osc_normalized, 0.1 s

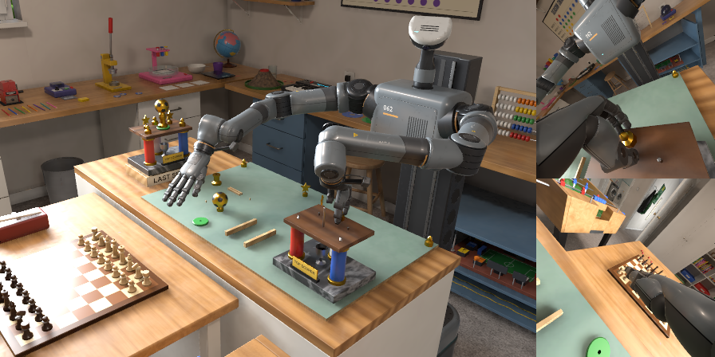R 735 -318 121, 0 0 -100, 97 25 0, 29, tips 59 103 74, 33 143 96, 6 153 101, -22 144 97. L 563 103 174, -3 -1 -100, 88 48 -3, 34, tips 17 -20 124, 26 -71 124, 6 -70 125, -13 -40 66. Base. Camera 1521 832 799, -63 -66 -40, -73 68 2

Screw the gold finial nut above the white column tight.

[0.000, 0.000, 0.000, 0.000, 0.000, 0.000, 0.41, 0.000, 0.000, 0.000, 0.000, 0.000, 0.000, 0.000, 0.000, 0.000, 0.000, 0.000, 0.000, -0.002, -0.002, -0.001, 0.001, -0.001, 0.146, 0.26, 0.000, 0.000, 0.000, 0.000, 0.000, 0.000, 0.000, 0.000, 0.000, 0.000, 0.000, 0.000, 0.001, 0.000, -0.001]
